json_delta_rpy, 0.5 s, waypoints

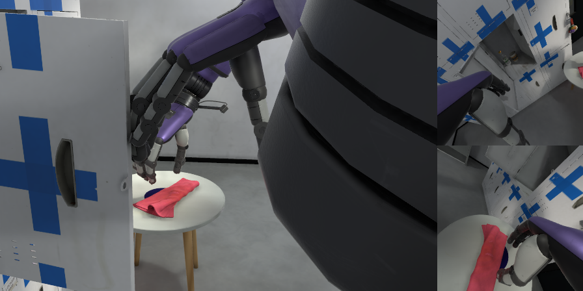R 786 -619 483, 7 -3 -100, 69 72 2, 94, tips 26 22 218, 37 142 219, 7 142 219, -22 143 213, -48 147 191. L 662 3 815, 0 0 -100, -100 0 0, 168, tips 26 18 216, 37 -182 218, 7 -183 219, -22 -184 213, -49 -181 180. Camera 681 562 1010, -6 -94 -33, -100 5 6

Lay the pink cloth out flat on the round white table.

{"right": {"position": {"x": 7.4, "y": 17.0, "z": -53.1}, "rotation": {"roll": 0.2, "pitch": -0.9, "yaw": 0.3}, "grip": 0.61, "thumb": {"thumb_x": 0.3, "thumb_y": -4.2, "thumb_z": 0.0}, "index": {"index_x": 0.0, "index_y": 3.8, "index_z": 0.0}, "middle": {"middle_x": 0.0, "middle_y": 4.5, "middle_z": 0.0}, "ring": {"ring_x": 0.0, "ring_y": 3.9, "ring_z": 0.0}, "little": {"little_x": 0.1, "little_y": 3.4, "little_z": 0.0}}, "left": {"position": {"x": 0.0, "y": -0.6, "z": 0.4}, "rotation": {"roll": 0.0, "pitch": 0.2, "yaw": -0.1}}}
